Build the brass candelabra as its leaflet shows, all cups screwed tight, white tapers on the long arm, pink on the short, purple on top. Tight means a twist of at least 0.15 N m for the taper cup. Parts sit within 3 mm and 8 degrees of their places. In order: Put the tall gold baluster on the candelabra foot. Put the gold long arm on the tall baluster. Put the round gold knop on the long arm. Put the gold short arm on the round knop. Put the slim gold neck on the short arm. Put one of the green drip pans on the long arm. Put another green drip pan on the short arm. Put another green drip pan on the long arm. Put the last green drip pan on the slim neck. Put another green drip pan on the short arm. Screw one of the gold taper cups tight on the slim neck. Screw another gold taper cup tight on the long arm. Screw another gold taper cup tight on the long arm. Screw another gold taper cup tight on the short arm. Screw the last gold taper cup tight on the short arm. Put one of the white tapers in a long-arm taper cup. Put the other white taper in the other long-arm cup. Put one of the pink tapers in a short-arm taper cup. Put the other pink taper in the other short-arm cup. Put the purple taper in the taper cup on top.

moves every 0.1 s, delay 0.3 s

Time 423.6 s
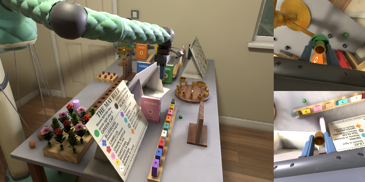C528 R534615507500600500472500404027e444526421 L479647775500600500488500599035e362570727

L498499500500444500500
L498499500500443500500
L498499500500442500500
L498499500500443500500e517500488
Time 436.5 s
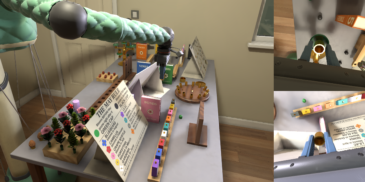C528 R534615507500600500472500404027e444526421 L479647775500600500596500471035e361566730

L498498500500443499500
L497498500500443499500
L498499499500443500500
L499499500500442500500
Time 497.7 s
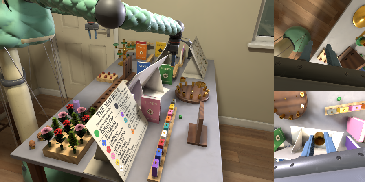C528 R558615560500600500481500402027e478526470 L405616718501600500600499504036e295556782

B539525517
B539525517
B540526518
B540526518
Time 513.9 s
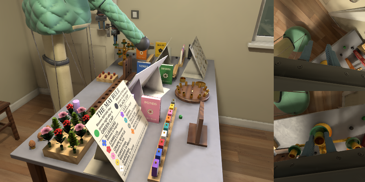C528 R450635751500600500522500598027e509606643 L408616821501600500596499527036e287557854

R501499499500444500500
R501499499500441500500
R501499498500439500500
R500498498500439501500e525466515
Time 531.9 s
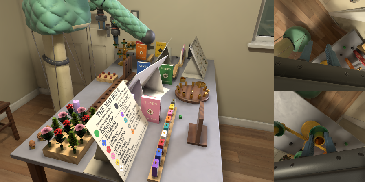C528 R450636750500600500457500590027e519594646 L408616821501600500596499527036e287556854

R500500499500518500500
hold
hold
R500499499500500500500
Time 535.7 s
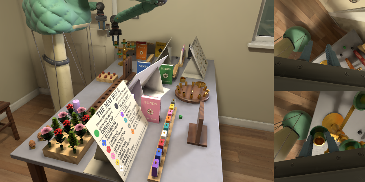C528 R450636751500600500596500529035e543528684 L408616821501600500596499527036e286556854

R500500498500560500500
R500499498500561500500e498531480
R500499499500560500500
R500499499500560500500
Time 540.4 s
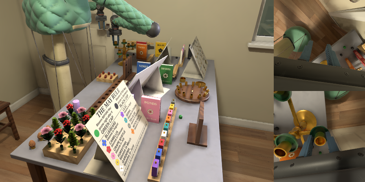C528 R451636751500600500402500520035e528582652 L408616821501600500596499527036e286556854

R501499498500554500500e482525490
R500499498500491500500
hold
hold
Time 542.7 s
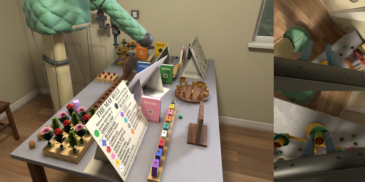C528 R450636751500600500476500597026e515599645 L408616821501600500596499527036e287556854

R500498498
R500489499e505494507
R501477499500499499500e517480514
R508463498500497499500e525470515
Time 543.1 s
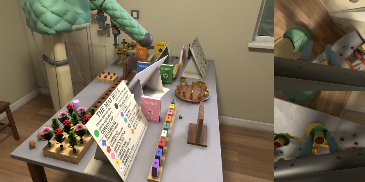C528 R450636750500600500477500597036e515599644 L408616821501600500596499527036e286556854

R516452496500494499500e525468510
R529450495500493499500
R542453493501492498500
R554462491501491498500
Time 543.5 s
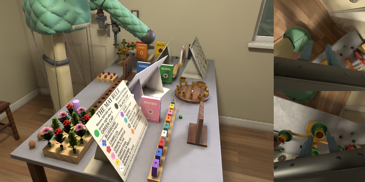C528 R451628750501600500475500597036e521592648 L408616821501600500596499527036e286556854

R559470490501490497500
R561479490501490497500
R562484492501489497500
R565488492501489497500
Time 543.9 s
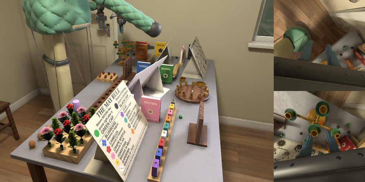C528 R471608748504600501463500593036e533574639 L408616821501600500596499527036e286556854

R566491491502488497500
R566495491502488497500
R567497492502488497500
R566498492502488497500e503478476
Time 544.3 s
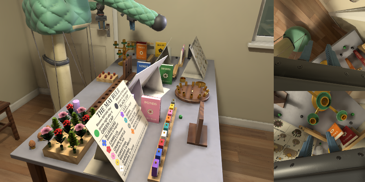C528 R494602745507600503450501587036e537563628 L408616821501600500596499527036e286556854

R566498492503488497500e500484478
R566499492503488497500e498491481
R566501491503488498500
R566501491503488498500
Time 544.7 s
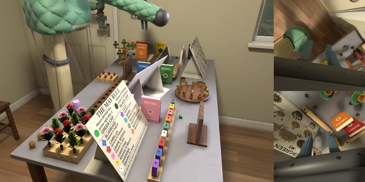C528 R526601742510599508434501575036e538551611 L408616821501600500596499527036e286556854

R566501491503488497500
R566503492503488497500
R563506493503488497500
R562511493503489498500
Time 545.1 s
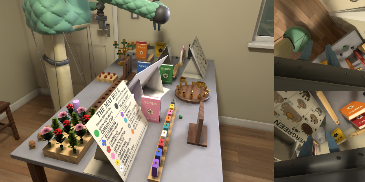C528 R550602739510599513423500564036e537548605 L408616820501600500596499527036e286556854

R560517494503489498500
R558524494503490498500
R553530494502491498500
R544537494502491498500
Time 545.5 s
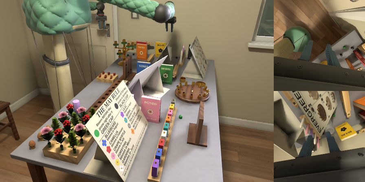C528 R578605735511598519413500550036e537546603 L408616820501600500596499527036e286556854

R534543495502492499500
R522544497502494499500
R511541499502495499500
R503530500501497499500
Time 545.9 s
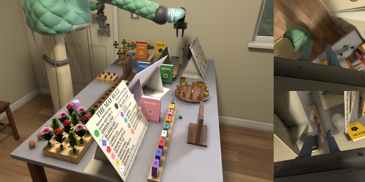C528 R602620732509597524407500536036e537552609 L408616820501600500596499527036e286556854

R500521501501498499500
R499511501
hold
hold
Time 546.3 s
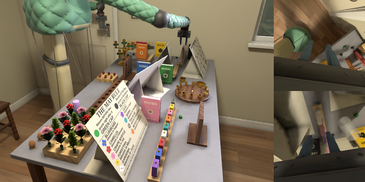C528 R608634732508596526405500530036e536556612 L408616820501600500596499527036e286556854

hold
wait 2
R498497501
hold
R498498501
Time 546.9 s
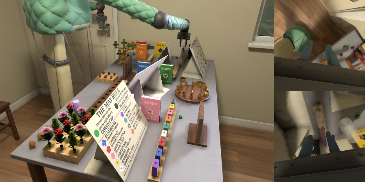C528 R608637732508596527404500529036e536558612 L408616820501600500596499527036e286556854

R498498500
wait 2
R496512500
R494527501
R495539501
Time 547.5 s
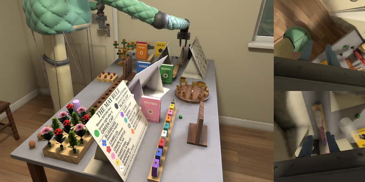C528 R608637733508596527404500529036e536558612 L408616820501600500596499527036e286556854

R497542501
R498537500
R498529500e498513518
R499517499
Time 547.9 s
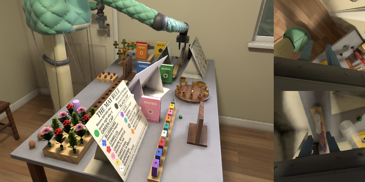C528 R606649733508596527404500529036e534564616 L408616820501600500596499527036e286556854

R499508499
R498504499
hold
hold
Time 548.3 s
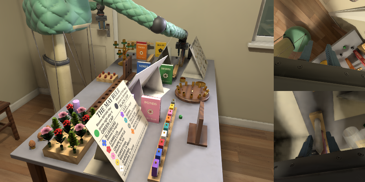C528 R606661733508596527404500529036e533567618 L408616820501600500596499527036e286556854

R499498500500499500472
hold
hold
hold
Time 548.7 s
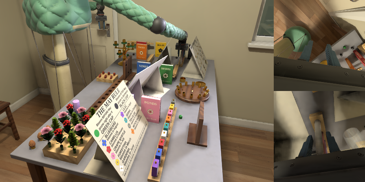C528 R606662733508596527404500529036e533567619 L408616820501600500596499527036e286556854

hold
hold
R499486499
R499472499
R499454499
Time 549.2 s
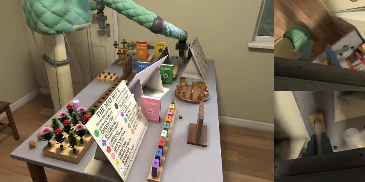C528 R606662733508596527404500528016e533567619 L408616820501600500596499527036e286556854

R499444499
R500435499
R499431499500498500500
R496430500500493500500
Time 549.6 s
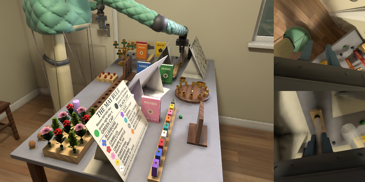C528 R606646733508596527404500529016e535561614 L408616820501600500596499527036e286556854

R493431500499487500500
R489432499499484501500
R484432499500482501500
R477436498500481501500
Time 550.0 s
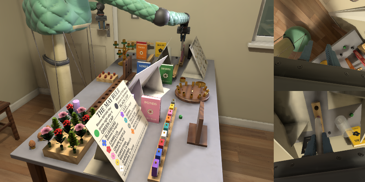C528 R605618733506596527402501519016e537550608 L408616820501600500596499527036e286556854

R469440498500480500500
R461445497500479500500
R455449496500477501500
R446453495500476501500
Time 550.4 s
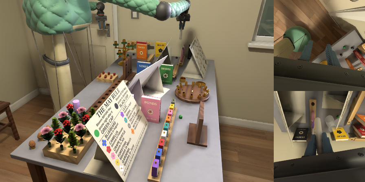C528 R598595732500596527400501497016e539543605 L408616820501600500596499527036e286556854

R440460494500476501500
R436468493500475501500e499490492
R434476492500474501500
R430483492500473501500
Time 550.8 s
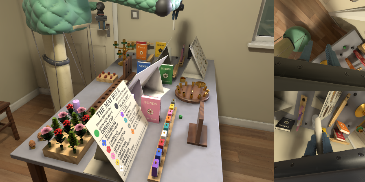C528 R579575731491596526406501465016e538536599 L408616820501600500596499527036e286556854

R429488492500473501500
R429494493499473501500
R430498493499473501500
R430502493500473501500
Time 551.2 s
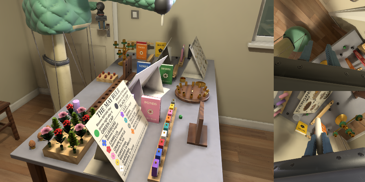C528 R551566728483596521425501433016e537531593 L408616820501600500596499527036e286556854

R433503492500474501500e503506509
R433505491500474501500e504507513
R432507491500474501500
R433514491500475501500
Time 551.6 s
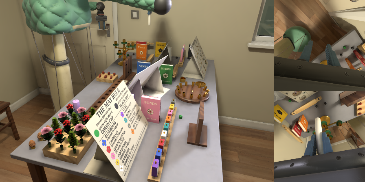C528 R520566724476596511460500409016e536532593 L408616820501600500596499527036e286556854

R433522491500475501500
R438530492500477501500
R444536492500478500500
R450543492500479500500
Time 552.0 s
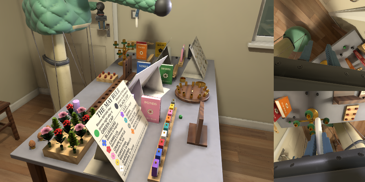C528 R492572721473596502495500400016e537538599 L408616820501600500596499527036e286556854

R457549493500480500500e498531523
R468551495500482500500
R477552496500484500500
R486548497500487500500
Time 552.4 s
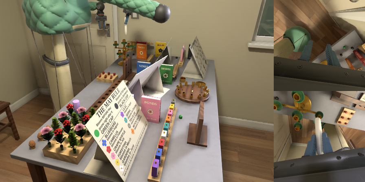C528 R473587718473596494522500402016e537547605 L408616821501600500596499527036e286556854

R492542497500490500500
R496529498500494500500
R498520499500496500500
R499510499
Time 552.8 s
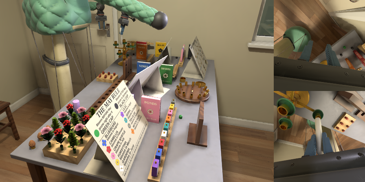C528 R464610717475596488544500410016e534560611 L408616821501600500596499527036e286556854

hold
hold
hold
hold
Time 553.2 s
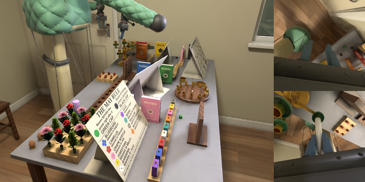C528 R464616717476596487547500412016e533563611 L408616821501600500596499527036e286556854

hold
R501499498
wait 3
R494500496
R488501494
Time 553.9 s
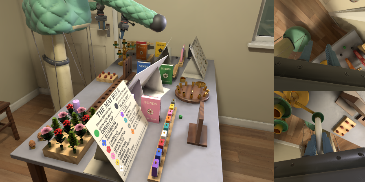C528 R464616717476596487547500412016e533563611 L408616821501600500596499527036e286556854

R489502494
R493502495
R497503497
R499505498
